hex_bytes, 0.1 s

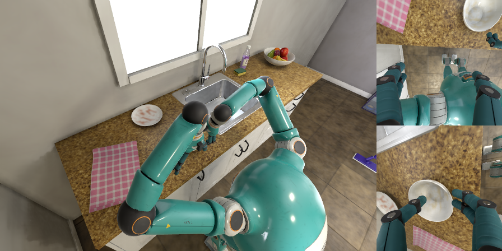R 111 698 559, -22 95 24, 50 32 -81, 49, tips 0 -34 146, 12 33 147, -12 33 147. L 35 563 341, 0 100 0, 77 0 64, 126, tips 0 75 145, 12 -74 147, -12 -74 147. Camera 1722, 4 74 67, 100 -5 0

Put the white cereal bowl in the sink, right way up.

7C583380C8177CD72D9A7800800800800800800800800800800800800800800800000800800800800800800800800800
